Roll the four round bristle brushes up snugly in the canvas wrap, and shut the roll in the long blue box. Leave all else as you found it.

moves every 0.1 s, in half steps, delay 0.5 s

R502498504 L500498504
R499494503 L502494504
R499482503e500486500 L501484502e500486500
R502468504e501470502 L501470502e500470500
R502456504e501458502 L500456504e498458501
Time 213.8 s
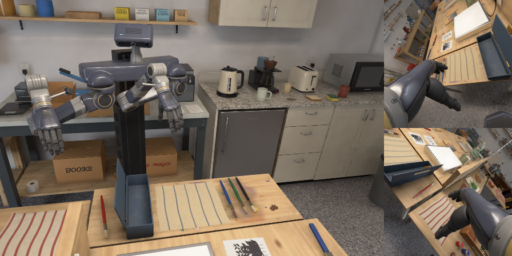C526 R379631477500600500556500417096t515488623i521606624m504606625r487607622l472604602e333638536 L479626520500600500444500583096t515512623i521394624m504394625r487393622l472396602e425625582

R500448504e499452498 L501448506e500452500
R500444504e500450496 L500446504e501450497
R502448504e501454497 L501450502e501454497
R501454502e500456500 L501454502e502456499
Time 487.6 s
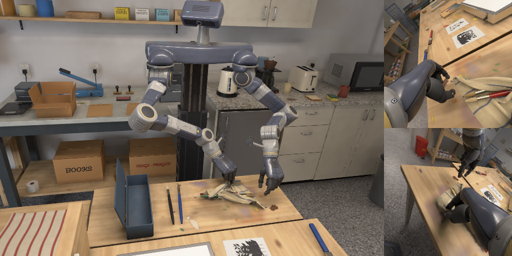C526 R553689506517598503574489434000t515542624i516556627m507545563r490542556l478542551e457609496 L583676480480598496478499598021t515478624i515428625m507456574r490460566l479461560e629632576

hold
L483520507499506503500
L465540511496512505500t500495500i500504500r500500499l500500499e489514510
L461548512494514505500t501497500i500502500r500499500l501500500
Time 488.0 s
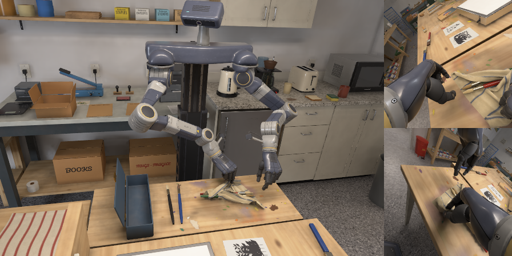C526 R553688507517598503574489434000t515542624i516556627m507545563r490542556l478542551e457609496 L582675484480598496482501598025t515481624i515426625m507456574r490460566l479461560e630632579

L464546510494514505500t500497500i500502500
L474542507497510504500t501493499i501506499m500500498r500500499l500500498
L482534505t500499500i500502500m499500500r500501500l500499500
L481522503t500495499i500505499m500500499r500500499l500500499
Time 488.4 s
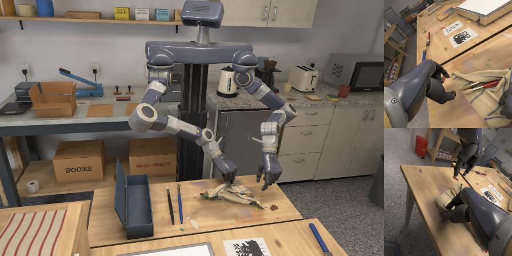C526 R553689506517598503574489434000t515542624i516556627m507545563r490542556l478542551e457609496 L581676484479598496483500599025t515481624i515426625m507456574r490460566l479461560e630632579

L478512500t499504501i499497501m500500502r500500501l500500501
L475506500
L477502499
L485500501
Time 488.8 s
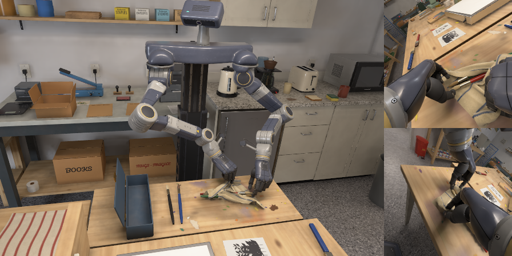C526 R553689506517598503574489434000t515542624i516556627m507545563r490542556l478542551e457609496 L573688486475597495493503600017t515475624i516431625m507456573r490460565l479461559e626637582

Lt501501500
hold
Lt501495500i500505500
Li500506500
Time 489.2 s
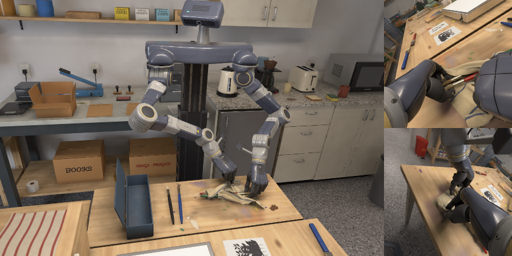C526 R553688506517598503574489434000t515542624i516556627m507545563r490542556l478542551e457609496 L569690486475597495493503600019t514477624i515429626m506457574r490460566l478461559e623640580

L498500501i500506500
Lt500499500i500502500
Lt501494499i501507498m500500499
Lt501490498i501511497m500500497r500500497l501500498
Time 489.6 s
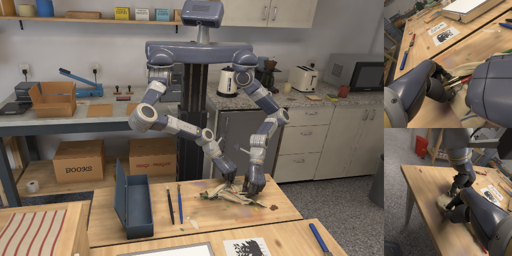C526 R553689506517598503574489434000t515542624i516556627m507545563r490542556l478542551e457609496 L567690486475597495493503600019t515477624i515429626m506457574r490460566l478461559e623640580

Lt501487497i502513496
Lt501487497m500500497r500500497l501499497
Lm500500497r500500497l501500497
Lm500500497r500500497
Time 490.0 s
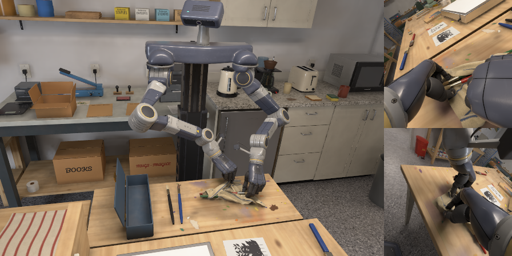C526 R553688506517598503574489434000t515542624i516556627m507545563r490542556l478542551e457609496 L567690486475597495493503600015t515475625i515433626m506457574r490460566l478461559e623640580

Lm500500497r500500497l500500498
Lm500500497r500500497l500500498
hold
Lm500500497r500499497l500499498
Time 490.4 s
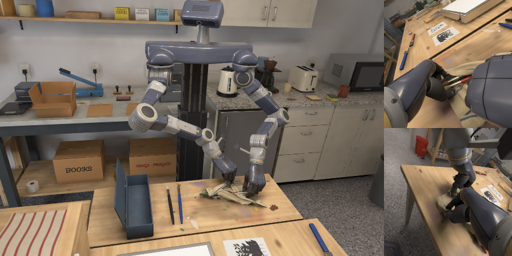C526 R553688506517598503574489434000t515542624i516556627m507545563r490542556l478542551e457609496 L567690486475597495493503600013t515474624i516435625m507456571r490460563l479460556e623640580

hold
L503494501m500500497l500499498
L506488503
L508484503t501491498i501507498m500499498r500499499l500499499
L506486503t501490498i501509498l500499499
L504490503t501489498i501510498m500499499r500498499
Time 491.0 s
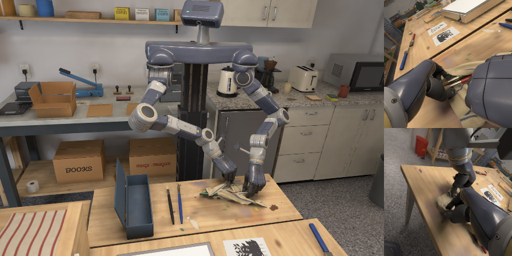C526 R553688506517598503574489434000t515542624i516556627m507545563r490542556l478542551e457609496 L567690486475597495493503600013t515474624i516435625m507456566r490460559l479460553e623640580

Lt501488497i501511497
Lt501488497
Lr499499500
hold
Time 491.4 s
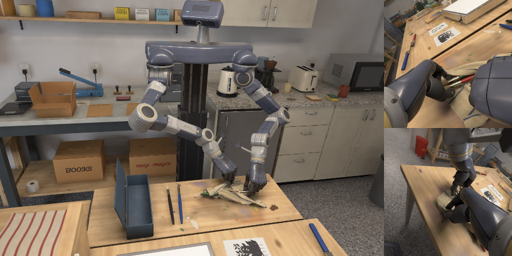C526 R553689506517598503574489434000t515542624i516556627m507545563r490542556l478542551e457609496 L569689486475597495493503600013t515474624i516435625m507456563r490459557l478459551e624639581

hold
hold
hold
hold
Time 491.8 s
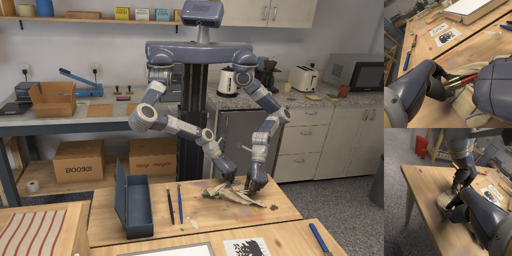C526 R553688506517598503574489434000t515542624i516556627m507545563r490542556l478542551e457609496 L569687486475597495493503600013t515473624i515435625m507455562r490457556l478458551e624639581

hold
hold
hold
hold
hold
hold
Lt501488497
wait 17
Li502512497
hold
hold
Lt500488497
hold
hold
hold
Lt501488497
hold
hold
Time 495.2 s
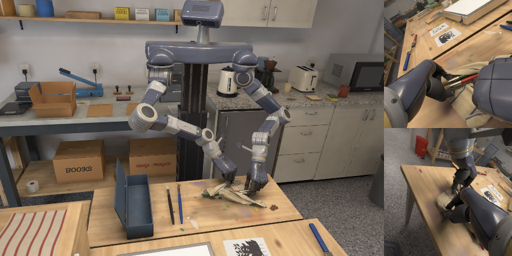C526 R553689506517598503574489434000t515542624i516556627m507545563r490542556l478542551e457609496 L569687486475597495493503600013t515473624i515435625m507455562r490457556l478458551e624639581

hold
R477496503 L508498503
R455494505 L515496503
R446492506 L520496503t502488497
R446492506e453486509 L519496501
R446494506e453482509 L519496501
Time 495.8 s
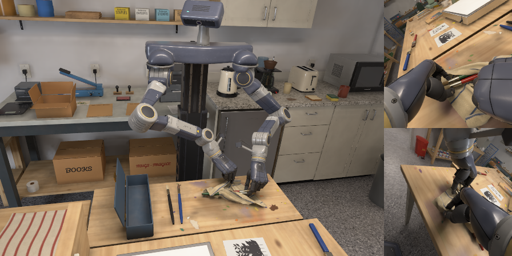C526 R553689506517598503574489434000t515542624i516556627m507545563r490542556l478542551e457609496 L569687486475597495493503600013t514473624i515435625m507455562r490457556l478458551e624639581

R447494503e452482512 L520496503e514484501
R447494498e449482515 L522496502
R449494493e452478516 L519496501
R450496490e454474515 L519496501
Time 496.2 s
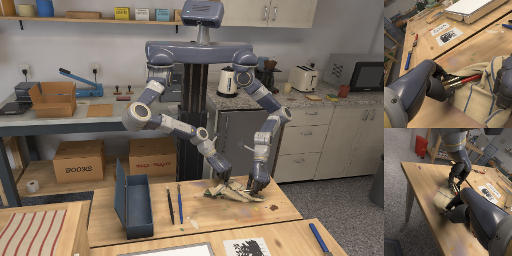C526 R546688507517598503574489434000t515542624i516556627m507545563r490542556l478542551e449609498 L572687486475597495493503600013t514473624i515435625m507455562r490457556l478458551e626637582

R450496486 L520496503
R453494480 L520496503
R454496477 L519496501
R454496477 L521496500
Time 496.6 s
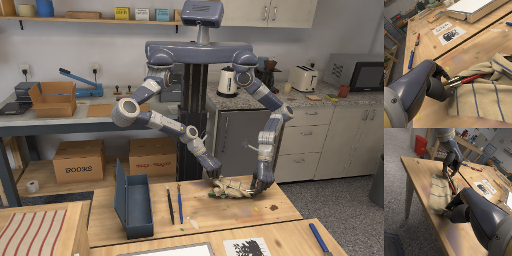C526 R533686507517598503574489434000t515542624i516556627m507545563r490542556l478542551e435604502 L577686486475597495493503600013t515473624i515435625m507455562r490457556l478458551e629634583

R458496477 L520496503
R475498486 L520496503
R489498497 L519498501
L512498501
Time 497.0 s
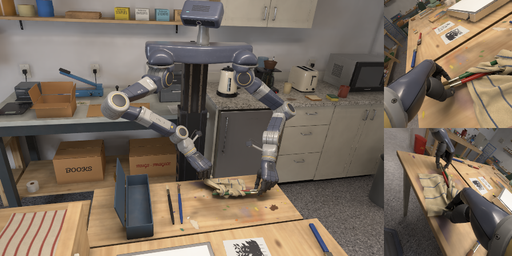C526 R524685504517598503574489434000t515542624i516556627m507545563r490542556l478542551e428600505 L581686486475597495493503600013t515473624i515435625m507455562r490457556l478458551e630632584

hold
hold
L499498503
hold
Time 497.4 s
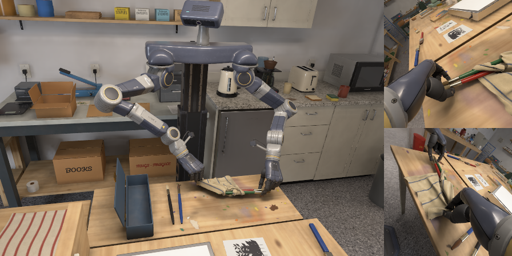C526 R515685499517598503574489434000t515542624i516556627m507545563r490542556l478542551e421595509 L586685486475597495493503600013t515473624i516435625m507455562r490457556l478458551e632629586

hold
hold
hold
hold
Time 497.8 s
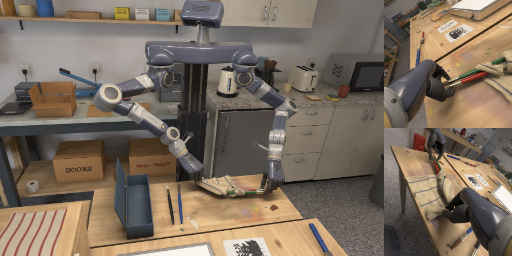C526 R515685499517598503574489434000t515542624i516556627m507545563r490542556l478542551e421595509 L587685486475597495493503600013t515473624i516435625m507455562r490457556l478458551e633629586

hold
hold
hold
hold
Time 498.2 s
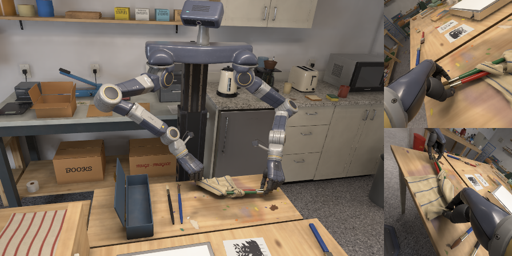C526 R515685499517598503574489434000t515542624i516556627m507545563r490542556l478542551e421595509 L587685486475597495493503600013t515473624i516435625m507455562r490457556l478458551e633629586

hold
hold
hold
hold
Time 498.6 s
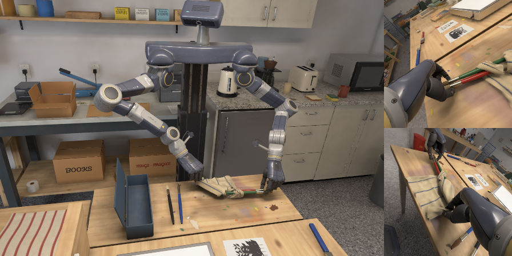C526 R515685499517598503574489434000t515542624i516556627m507545563r490542556l478542551e421595509 L587685486475597495493503600013t515473624i516435625m507455562r490457556l478458551e633629586

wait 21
R493496486
R487494471
R486492465
R487490466
R485490467 L505498502
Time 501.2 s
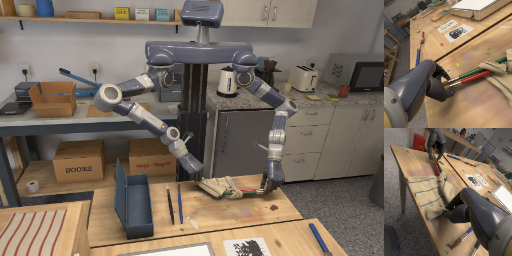C526 R515685499517598503574489434000t515542624i516556627m507545563r490542556l478542551e421595509 L587685486475597495493503600013t515473624i516435625m507455562r490457556l478458551e633629586

R485492467 L513498502
R486492469 L515500503
R486492473 L515500503
R488492481 L515498503
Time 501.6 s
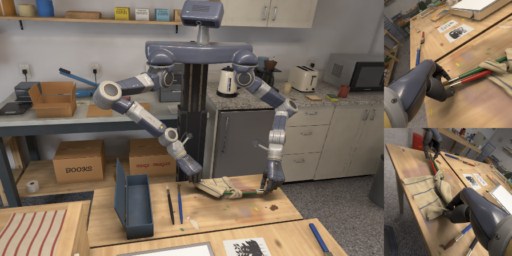C526 R513683493517598503574489434000t515542624i516556627m507545563r490542556l478542551e421589509 L587685486475597495493503600013t515473624i516435625m507455562r490457556l478458551e633629586

R488494486 L515498503
R488494490 L515498503
R490494494 L515498503e509486500
R492496497 L515498503
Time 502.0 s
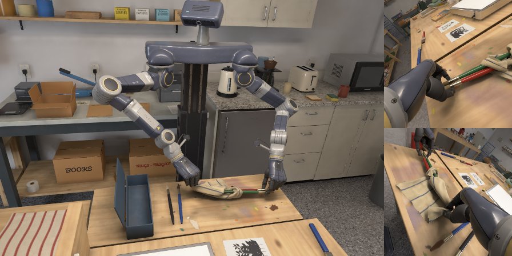C526 R510682486517598503574489434000t515542624i516556627m507545563r490542556l478542551e421586508 L589685486475597495493503600013t515473624i516435625m507455562r490457556l478458551e633628586

L515500503t499488497
L515500503
L515498503
L511498503
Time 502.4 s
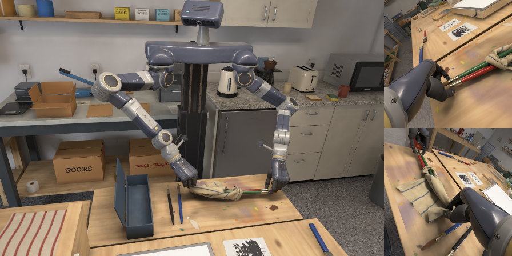C526 R508681483517598503574489434000t515542624i516556627m507545563r490542556l478542551e420582509 L593685487475597495493503600013t516473624i516435625m507455562r490457556l478458551e635625587

hold
Lt498488497
hold
hold
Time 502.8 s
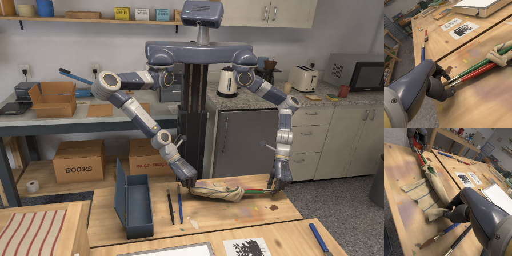C526 R507680482517598503574489434000t515542624i516556627m507545563r490542556l478542551e420582509 L596685487475597495493503600013t517473624i516435625m507455562r490457556l478458551e636624588

hold
Lt500488497
hold
hold
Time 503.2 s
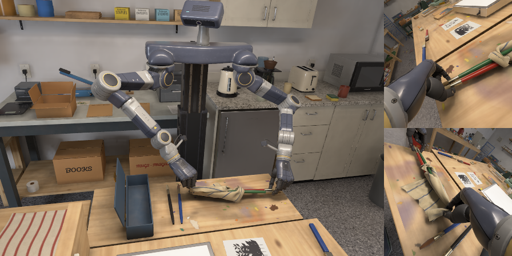C526 R507680482517598503574489434000t515542624i516556627m507545563r490542556l478542551e420582509 L597685487475597495493503600013t516473624i516435625m507455562r490457556l478458551e636623588

hold
hold
Lt501488497
hold
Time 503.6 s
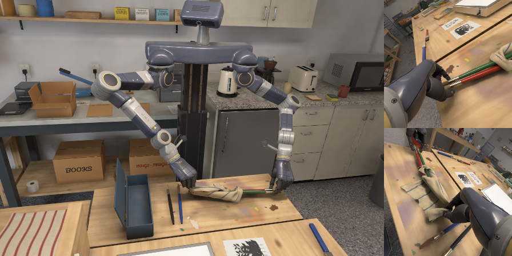C526 R507680482517598503574489434000t515542624i516556627m507545563r490542556l478542551e420582509 L597685487475597495493503600013t515473624i516435625m507455562r490457556l478458551e636623588

hold
hold
hold
hold
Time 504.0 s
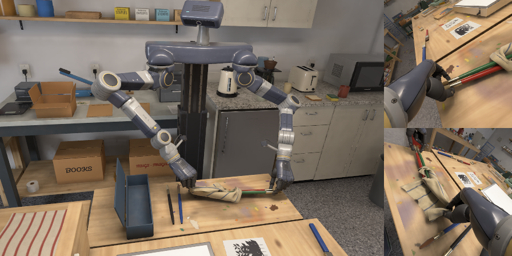C526 R507680482517598503574489434000t515542624i516556627m507545563r490542556l478542551e420582509 L597685487475597495493503600013t515473624i516435625m507455562r490457556l478458551e636623588

hold
hold
hold
hold
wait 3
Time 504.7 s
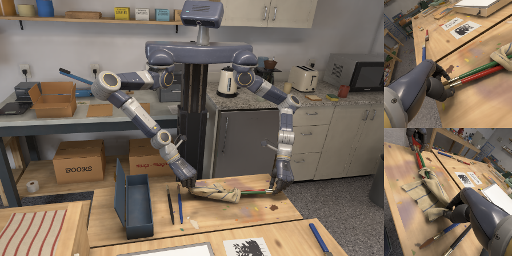C526 R507680482517598503574489434000t515542624i516556627m507545563r490542556l478542551e420582509 L597685487475597495493503600013t515473624i516435625m507455562r490457556l478458551e636623588

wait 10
Lt502488497
hold
hold
R496498500 L503498501t501488497
R491494500 L508498503
R486492499 L511498503
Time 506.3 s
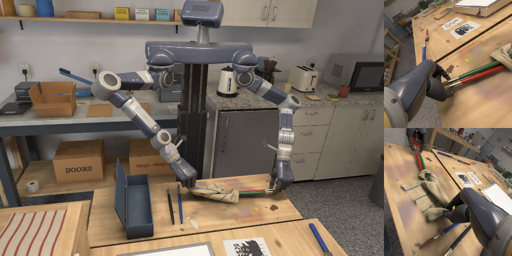C526 R507680482517598503574489434000t515542624i516556627m507545563r490542556l478542551e420582509 L597685487475597495493503600013t515473624i516435625m507455562r490457556l478458551e636623588

R484492499 L511500503
R486492499 L513500502
R486492499 L513498502
R486492499 L513498502
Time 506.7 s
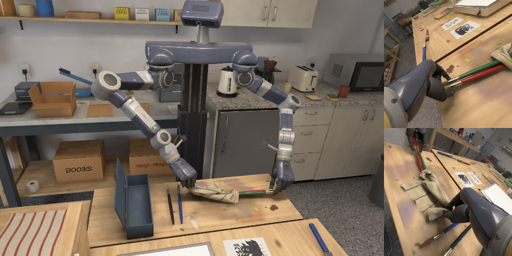C526 R506680482517598503574489434000t515542624i516556627m507545563r490542556l478542551e420582509 L598685487475597495493503600013t515473624i516435625m507455562r490457556l478458551e636623588

R486492499 L510498502
R486492499 L510498502
R486492499 L511498503
R486492499 L511498503
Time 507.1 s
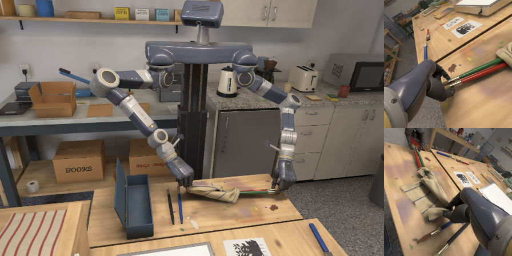C526 R504678481517598503574489434000t515542624i516556627m507545563r490542556l478542551e418580511 L600686487475597495493503600013t515473624i516435625m507455562r490457556l478458551e637622589

R486494499 L511498503
R489496501
hold
hold
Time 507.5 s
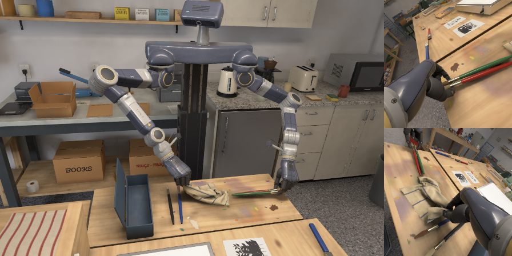C526 R500677480517598503574489434000t515542624i516556627m507545563r490542556l478542551e417578513 L603685487475597495493503600013t515473624i516435625m507455562r490457556l478458551e637621589

hold
hold
hold
hold
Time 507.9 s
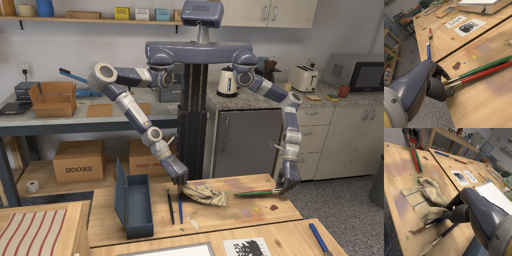C526 R498676480517598503574489434000t515542624i516556627m507545563r490542556l478542551e416576514 L605685487475597495493503600013t515473624i516435625m507455562r490457556l478458551e638620590

L501500502
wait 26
L498498501500502500500
L493498495500514500500e508482477
L489500488499528498500e512474462
L489502483500532496500
L488500481498534496500
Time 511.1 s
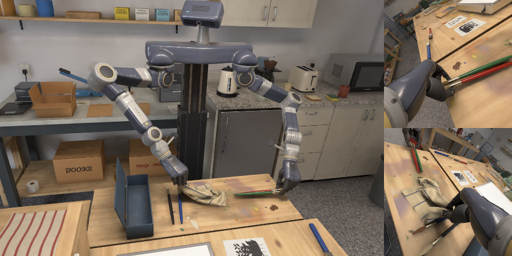C526 R498676480517598503574489434000t515542624i516556627m507545563r490542556l478542551e416576514 L605686487475597495493503600013t515473624i516435625m507455562r490457556l478458551e638620590

L489498483498534496500
L488500486498534496500
L487500484499534498500
L487500484499534498500
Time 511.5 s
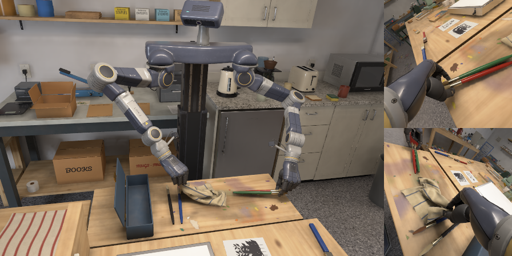C526 R498676480517598503574489434000t515542624i516556627m507545563r490542556l478542551e416576514 L603686485476597499510503599013t515473624i515435625m507455562r490457556l478458551e639617584

L487500484500534496500
L487502484498534496500e489498454
L490500485498534496500
L490500485498532496500
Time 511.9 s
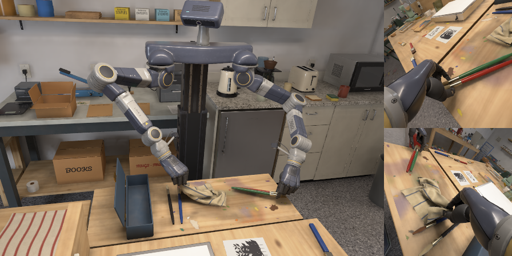C526 R498676480517598503574489434000t515542624i516556627m507545563r490542556l478542551e416576514 L601686482478598504532504595013t515473624i515435625m507455562r490457556l478458551e638618579

L488500486498532496500
L488502486498534496500
L490502485497534499500
L491502487497534499500
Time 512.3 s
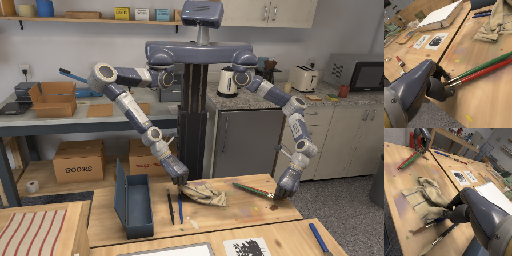C526 R498676480517598503574489434000t515542624i516556627m507545563r490542556l478542551e416576514 L598687477483598509558503581013t515473624i515435625m507455562r490457556l478458551e635619567

L489500488498534496500
L489500488498534496500t500488497
L489502488496532497500
L489502488496532497500e466488448
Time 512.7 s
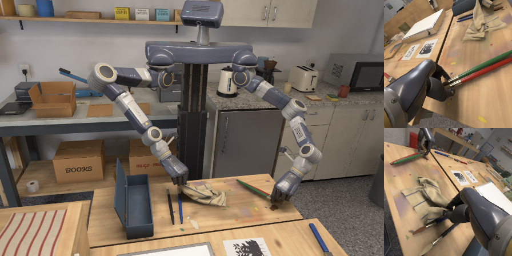C526 R498676480517598503574489434000t515542624i516556627m507545563r490542556l478542551e415576514 L596687474487598511575503567013t515473624i515435625m507455562r490457556l478458551e632620560

L490502489496534497500e462482441
L492502489497532499500
L493508490499526498500
L493512495499518498500
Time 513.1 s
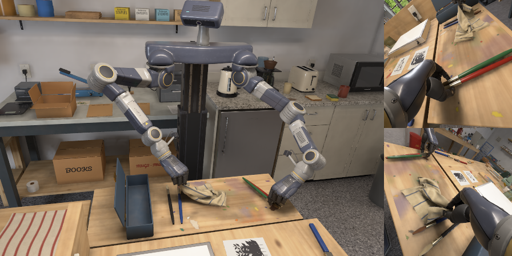C526 R498676480517598503574489434000t515542624i516556627m507545563r490542556l478542551e415576514 L594688471491599512589502545013t515473624i515435625m507455562r490457556l478458551e626619549

L496508500
L499502503
Li501513496
R501498502
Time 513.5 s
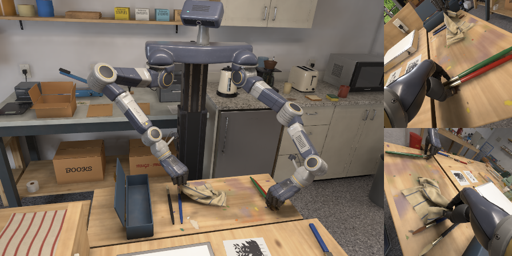C526 R498676480517598503574489434000t515542624i516556627m507545563r490542556l478542551e415576514 L593689468495599512597502523013t515473624i515435625m507455562r490457556l478458551e618616538

hold
hold
hold
hold
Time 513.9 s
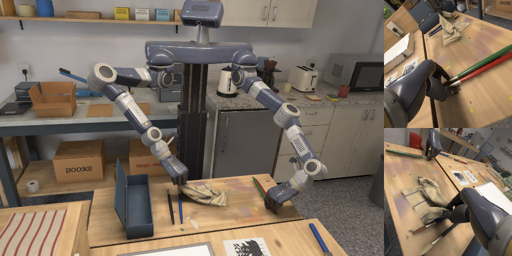C526 R498676480517598503574489434000t515542624i516556627m507545563r490542556l478542551e415576514 L592690467496599512598502517013t515473624i515435625m507455562r490457556l478458551e613616534

hold
hold
hold
hold
hold
hold
hold
hold
hold
hold
hold
hold
Lt500488497
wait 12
Lt500494499i501506499
Lt500501500i500501500
Lt500502500i500498500
Lt500503500i500497500
Lt500503500i500497500
hold
hold
